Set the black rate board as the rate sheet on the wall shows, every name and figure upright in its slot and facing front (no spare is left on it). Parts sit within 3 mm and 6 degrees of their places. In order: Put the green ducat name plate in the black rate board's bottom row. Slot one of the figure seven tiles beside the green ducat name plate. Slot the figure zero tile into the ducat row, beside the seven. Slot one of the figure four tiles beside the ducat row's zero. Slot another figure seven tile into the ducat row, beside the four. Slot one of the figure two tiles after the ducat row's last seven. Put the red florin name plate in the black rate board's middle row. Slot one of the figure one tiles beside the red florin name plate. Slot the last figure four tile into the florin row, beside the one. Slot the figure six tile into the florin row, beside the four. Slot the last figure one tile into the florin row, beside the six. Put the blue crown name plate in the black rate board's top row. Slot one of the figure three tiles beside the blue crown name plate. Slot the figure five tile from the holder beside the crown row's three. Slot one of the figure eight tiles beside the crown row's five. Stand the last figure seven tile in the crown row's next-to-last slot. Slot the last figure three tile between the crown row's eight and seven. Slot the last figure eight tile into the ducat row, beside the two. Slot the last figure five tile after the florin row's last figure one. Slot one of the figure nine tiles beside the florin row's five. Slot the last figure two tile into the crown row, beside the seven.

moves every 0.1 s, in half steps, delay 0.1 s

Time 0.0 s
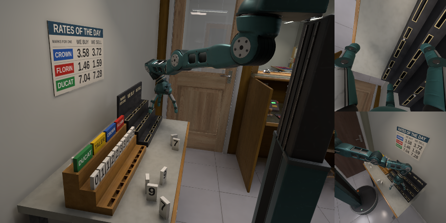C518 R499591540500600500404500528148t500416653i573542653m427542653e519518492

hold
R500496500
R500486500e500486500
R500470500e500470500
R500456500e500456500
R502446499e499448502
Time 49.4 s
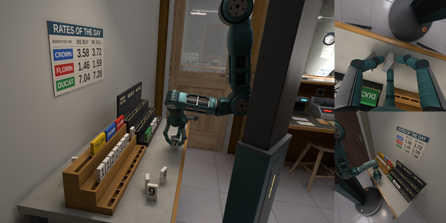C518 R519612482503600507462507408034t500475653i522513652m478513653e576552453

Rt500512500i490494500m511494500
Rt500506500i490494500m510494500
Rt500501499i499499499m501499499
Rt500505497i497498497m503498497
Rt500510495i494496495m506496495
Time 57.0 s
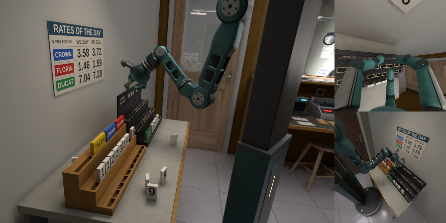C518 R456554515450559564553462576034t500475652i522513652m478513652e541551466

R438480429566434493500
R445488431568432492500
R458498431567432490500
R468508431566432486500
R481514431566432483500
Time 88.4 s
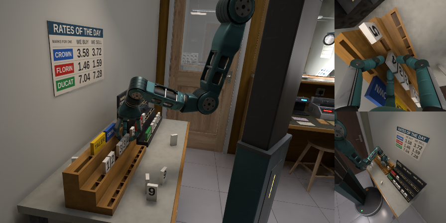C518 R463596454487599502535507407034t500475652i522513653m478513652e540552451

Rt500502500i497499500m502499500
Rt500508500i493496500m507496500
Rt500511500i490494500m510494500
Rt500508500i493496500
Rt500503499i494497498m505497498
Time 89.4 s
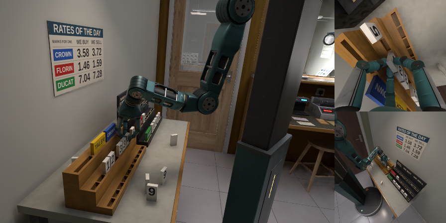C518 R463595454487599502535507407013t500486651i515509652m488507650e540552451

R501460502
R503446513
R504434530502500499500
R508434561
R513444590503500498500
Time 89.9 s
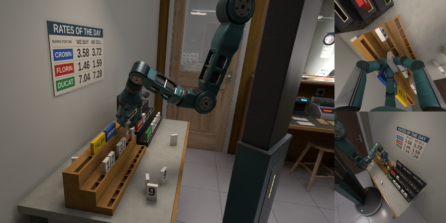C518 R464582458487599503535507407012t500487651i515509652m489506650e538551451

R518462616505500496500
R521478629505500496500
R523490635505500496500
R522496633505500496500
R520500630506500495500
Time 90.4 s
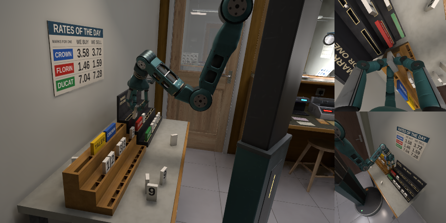C518 R469574490490599505536508407012t500487651i515509652m489506650e537551458

R520500630
R520502627506500498500
R522506623506500498500
R520514615503500498500
R517524599499500498500
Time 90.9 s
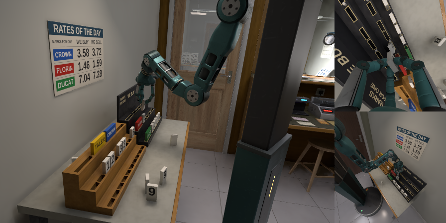C518 R475575523493599508536510407012t500487651i515509653m489506650e535550469

R513544564493500501500
R507560531491500502500
R503560507491502502500
R502546499
R500524497498500501500
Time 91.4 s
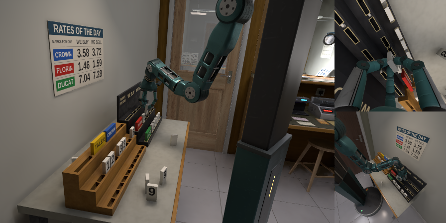C518 R477587535493600502535504407012t500487651i515509653m489506650e535548475

hold
R500502500
hold
hold
R498504501504500499500
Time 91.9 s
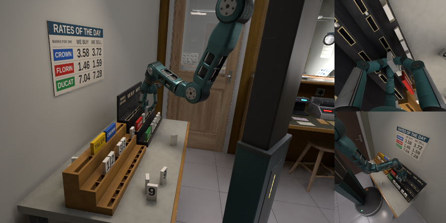C518 R477589534492600501536504407012t500487651i515509653m489506650e536549474

R498510501507500497500
R498512501506500498500
R501510502
R501510502
R501512502
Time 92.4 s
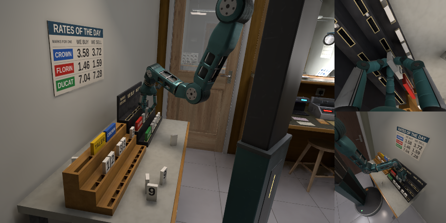C518 R477592535494600505536507407012t500487651i515509653m489506650e536549473

R498516501
R498518501
R498518501500500503500
R500516500502500506500
R500510500
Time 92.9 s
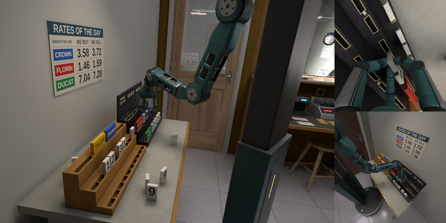C518 R477596535492600505536507407012t500487650i515509653m489506650e536549473

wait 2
Rt500503499i491495496m504498498
Rt500501500i497498499m501499500
R500502500t500499500i501500500m499500500
R500496500t500498500m499501500
R503478500t500498500i501501500m498501500
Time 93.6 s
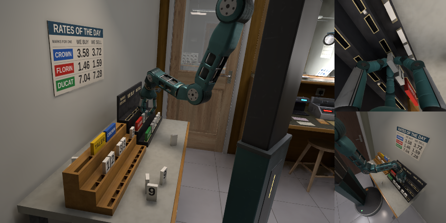C518 R476596535491599506536509407013t500487651i516509653m489506650e537550472

R501456502498500501500t500497500i502501500m498501500
R499434496497504502500t500493500i505503499m494503500
R492422486493510508500t500492501m493504501
R474414462486518514500i503502500m493504502
R456410438478526523500t500496501
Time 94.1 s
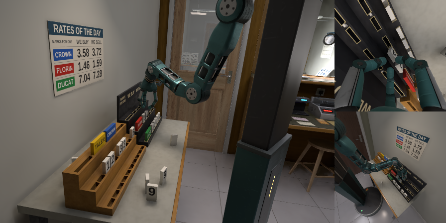C518 R476584534489599504532508406026t500479651i521512652m483510650e536549474

R447418417471534528500
R444428404469538532500
R445438393466542535500m499501501
R449444385462546536500
R453460377458550537500
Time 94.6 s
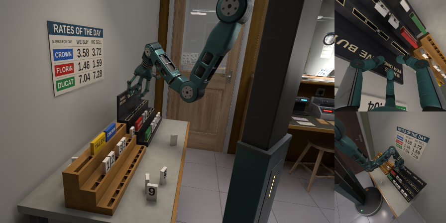C518 R462564512462592489503489401033t500475652i522513653m479512652e530548472

R457476373456554538500
R469494369452560539500
R483506367446564538500
R506526370443566531500
R525544375441566522500
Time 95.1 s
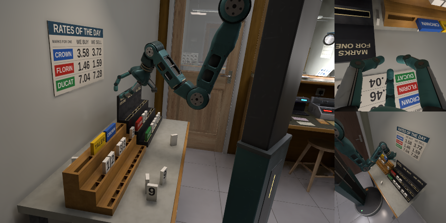C518 R452558479427567486467447422034t500475652i522513653m478513653e538551460

R542560387441564509500
R553570396440562499500
R557576398441560491500
R557578395442560482500
R557576395442560472500
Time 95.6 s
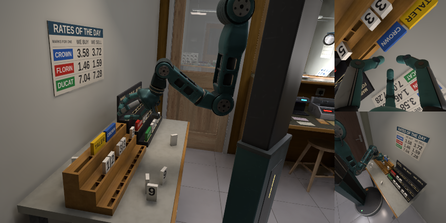C518 R462572450418557502443419485034t500475652i522513653m478513653e558554455

R557572398443560464500
R561570400444558453500
R564568400447554443500
R562562407451548432500
R557556414454542427500
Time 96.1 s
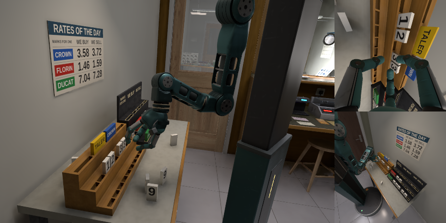C518 R478591424446584506431451554034t500475652i522513653m478513653e556554455

R547546427459532430500
R538540439467524439500
R524534463478516456500
R515528483486510473500
R507516497
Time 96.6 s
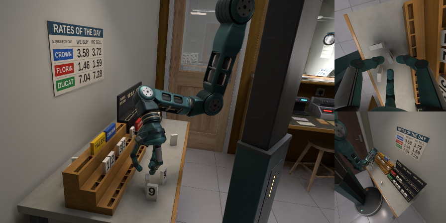C518 R491603407497599486439509579034t500475652i522513653m478513653e544553451

R504506499496502495500
hold
hold
R500518500500498500500
R501534502501496502500
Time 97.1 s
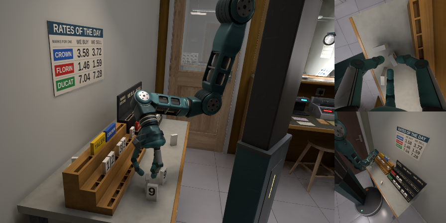C518 R492605406502598483442515580034t500475652i522513653m478513653e543552451

R503534500
R502524499
hold
R499504498
hold
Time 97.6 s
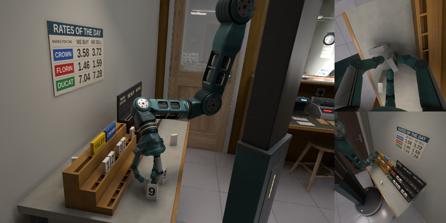C518 R492612406502599483440515579034t500475652i522513653m478513653e543552451

hold
Rt500502501i497498500m503498500
Rt500507501i492496500m508495500
Rt500512500i489494500m511494500
Rt500503499i497498499m504498499
Rt500506497i493496496m508496496
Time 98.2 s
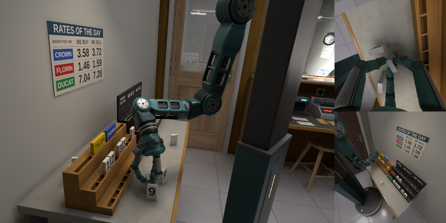C518 R492612406502599483440514579017t500484653i515509653m486508653e543552450

Rt500507496i489494494m510494494
R500496500t500508496i488493494m511494494
R500484500t500506497
R500468503500498503500
R496458511504494515500m507496496
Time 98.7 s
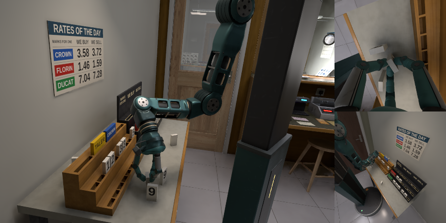C518 R492610406502599483440514579012t500487650i515509652m490506651e543552451

R489452524511490530500
R478444549519484549500
R465436572524478562500
R460434588531472570500
R459434597536466571500
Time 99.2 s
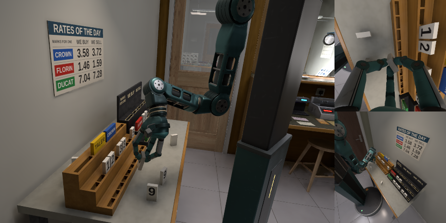C518 R485595418465594494431479569012t500487650i515509652m490506650e552553454

R458434605543460563500
R454436609548458557500
R452434610553456547500
R452432610557454539500
R452430610559454529500
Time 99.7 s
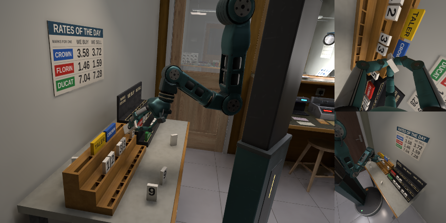C518 R473577445423564504438425523011t500487650i516509652m490506650e566553457

R452430610560454521500
R455430613561454512500
R459432615561454505500
R464436618561454500500
R468438620563452493500
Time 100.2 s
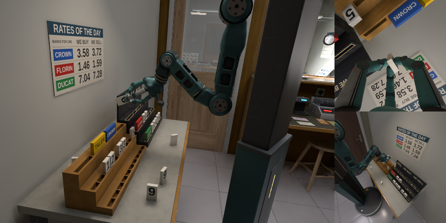C518 R462558474415552497453422457011t500488650i516509652m490506650e557554455

R473440624564450487500
R476440627563448483500
R474438628562448478500
R473438624560448475500
R473446617557450472500
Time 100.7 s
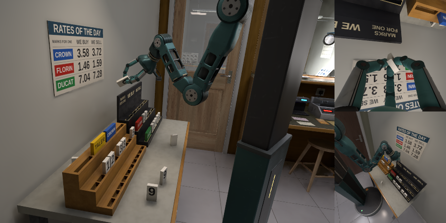C518 R455543505426567492479465409011t500488650i516509652m490506650e534549469

R478462607555454469500
R497490595548460467500
R519518585542468463500
R545550572537474460500
R562576561532478457500
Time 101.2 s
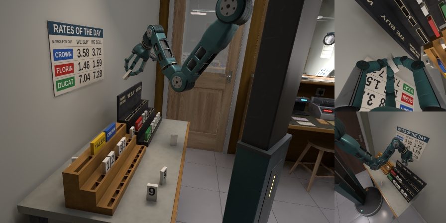C518 R456540531452588501512508401011t500488650i516509652m490505650e520540484

R567594549525484457500
R567604539522488460500
R561612531517492463500
R551618526513494469500
R539614517508496478500
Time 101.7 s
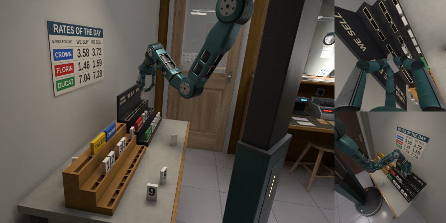C518 R473567542485598515530519406011t500488650i516509652m491505650e529545480

R526606507506496485500
R514584502504498492500
R506560501502500496500
R503530500
hold
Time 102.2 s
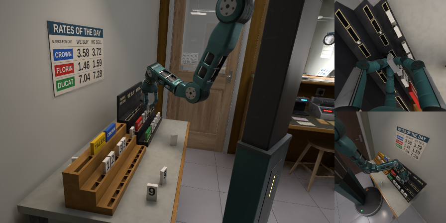C518 R479589544495598518534518408011t500488650i516509652m491505650e535549475

R500500500
hold
hold
R498508504498502494500
R498516507495506491500
R497518505
